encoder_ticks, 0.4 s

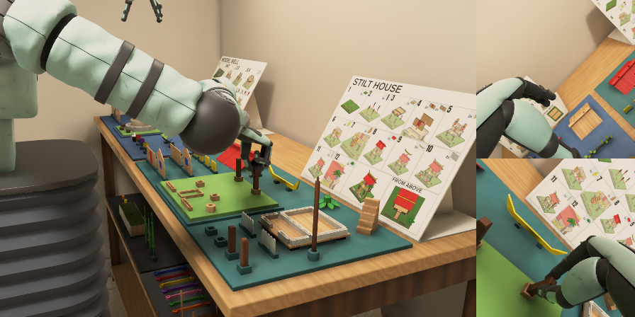R joints 57 27 -63 94 54 -102 109, 512 -43 74, 1 -2 -100, 100 -8 1, 1, tips 14 28 104, 14 46 106, 5 38 53. L joints -12 98 47 115 125 -98 58, 375 417 410, 0 0 -100, -100 0 0, 81, tips 13 10 103, 18 -89 104, 3 -90 105. Torso joints 304. Base. Camera 77 -902 388, 40 87 -28, 91 -41 0
2699,2359,1328,3122,2660,892,3286,1,14,28,104,14,46,106,5,38,53,1913,3162,2583,3357,3466,927,2712,81,13,10,103,18,-89,104,3,-90,105,304,0,0,2048

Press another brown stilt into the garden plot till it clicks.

2703,2359,1332,3124,2668,884,3287,0,14,32,103,15,41,105,5,37,58,1913,3162,2584,3357,3466,927,2713,81,13,10,103,18,-89,104,3,-90,105,304,0,0,2048
